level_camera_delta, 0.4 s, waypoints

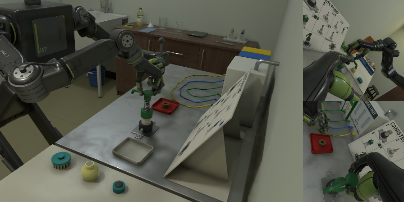R 14 397 845, -1 100 1, 94 1 33, 30, tips 15 24 124, 24 67 125, 6 69 125, -10 43 56, -22 42 51. L -6 378 1043, -78 0 -62, -62 6 78, 96, tips 15 12 123, 24 -104 125, 6 -106 125, -10 -40 66, -22 -39 59. Base. Camera 563, 3 46 89, 100 -7 0

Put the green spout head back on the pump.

R500486501500500500485t502524493i498488497m500489496r500500500l500500500 L500500500500500500500t500500500i500498500m500500501r500500500l500500500 B500500500
